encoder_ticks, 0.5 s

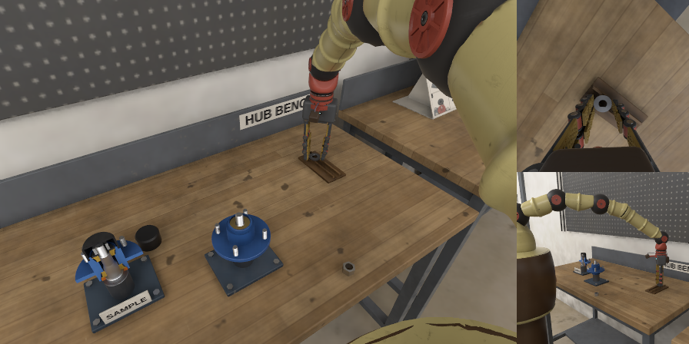R joints 18 72 14 39 0 55 18, 798 -253 39, 0 0 -100, -59 -81 0, 36. Torso joints 409. Base. Camera 86 150 595, 75 -23 -62, -31 -95 -2
2257,2863,2209,2494,2049,2672,2248,36,409,0,0,2048

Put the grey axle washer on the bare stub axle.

2220,2636,2313,2702,2049,2585,2010,25,409,0,0,2048
